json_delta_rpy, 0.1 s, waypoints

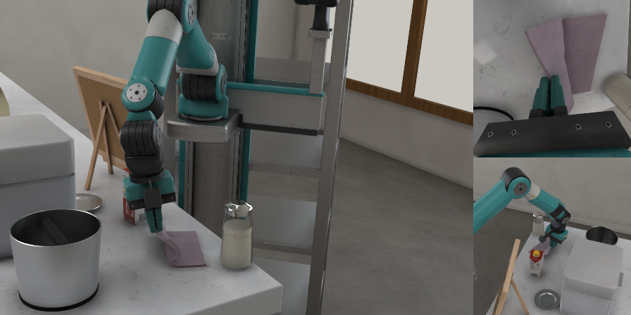R 719 -68 983, -7 13 -99, -47 87 15, 3. Camera 1817 310 1524, -93 -18 -32, -21 98 5

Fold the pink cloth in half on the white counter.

{"arm": {"position": {"x": 16.0, "y": -27.2, "z": -20.0}, "rotation": {"roll": 3.1, "pitch": 1.8, "yaw": -1.4}}}
